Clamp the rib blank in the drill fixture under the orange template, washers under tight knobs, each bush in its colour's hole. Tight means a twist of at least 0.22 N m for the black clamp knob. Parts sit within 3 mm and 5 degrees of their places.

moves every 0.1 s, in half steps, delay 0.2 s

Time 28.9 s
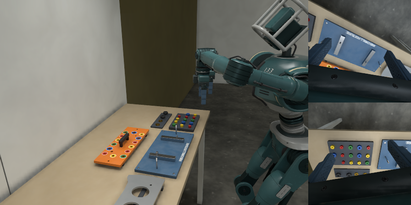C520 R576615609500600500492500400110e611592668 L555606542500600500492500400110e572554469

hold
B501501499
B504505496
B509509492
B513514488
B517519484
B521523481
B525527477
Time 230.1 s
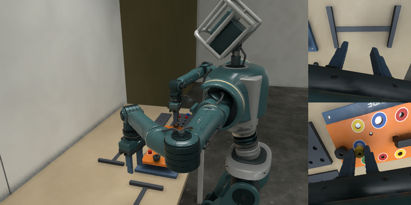C520 R525650571500600500467500406019e573587628 L478638450500600500445500417047e514581384

R490502395
R490508395500500500500
R490518404
R492536435
R497550467
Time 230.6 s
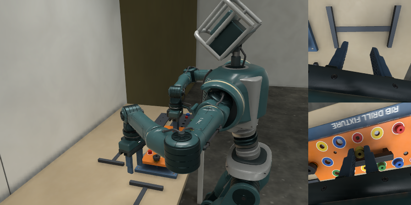C520 R522651542500600500467500406019e549591613 L478638450500600500445500417047e514582384

R498538489
hold
hold
hold
R500502500
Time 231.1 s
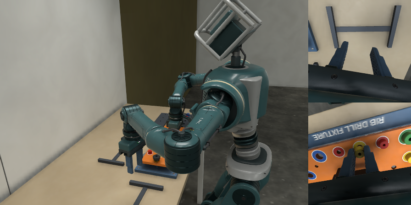C520 R522659533500600500467500406019e543597605 L478638450500600501445500417047e514582384

R498504501
R498508501
R500510500
R500516500
R500518500
R500514500
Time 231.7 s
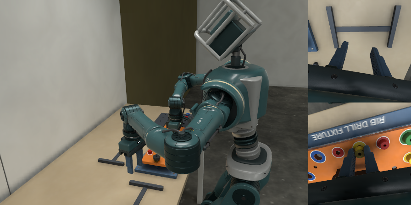C520 R521660533500600500467500406019e543597605 L478638450500600501445500417047e514582384

hold
hold
R499502498499500498515
R499502498499500498514
hold
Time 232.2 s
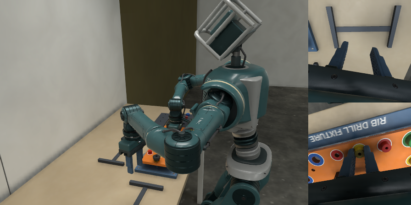C520 R521663533500600500467500406019e543599605 L478638450500600501445500417047e514582384

hold
R501486502
R501464502
R502454520
R508460553500502500500
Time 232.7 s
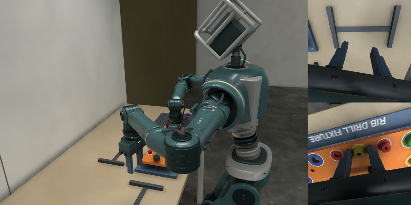C520 R521662533500600500467500406033e543598605 L478638450500600501445500417047e514582384

R512474588500506500500
R515488605500506500500
R514498612500506500500
R515500614500506500500
R515500614500506500500
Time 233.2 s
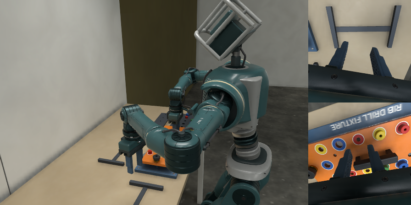C520 R523654549500600500464500407033e555592617 L478638450500600501445500417047e514582384

R514500612
R514500612502506499500
R514500612500506500500e592480523
R512500613500506500500
R512500613500506500500
